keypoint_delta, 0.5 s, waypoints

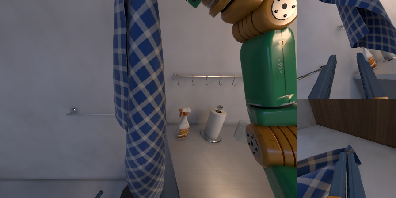R -1 -185 234, -77 -61 18, 64 -73 24, 2. L -156 469 164, 56 -41 72, 83 31 -47, 37. Head 0 25. Camera 1536, 0 42 91, 100 0 0

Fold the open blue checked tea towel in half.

R500500500502497501496503499 L548503485483483511477489503
